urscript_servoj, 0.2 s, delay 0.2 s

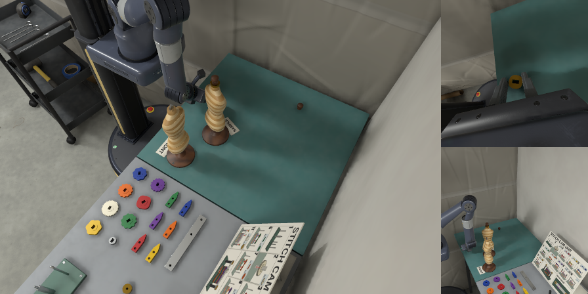R joints 23 64 115 65 46 1, 324 45 16, -2 71 -70, 100 3 0, 32. Torso joints 590. Base. Camera 837 -653 986, -28 45 -85, 85 53 1
servoj([0.4008, 1.1199, 2.0030, 1.1270, 0.7971, 0.0253])
rq_move(180)
set_torso([0.590])
set_base([0.000, 0.000, 0.0000])

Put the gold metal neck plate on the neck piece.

servoj([0.4016, 1.1015, 2.0108, 1.1165, 0.8015, 0.0394])
rq_move(207)
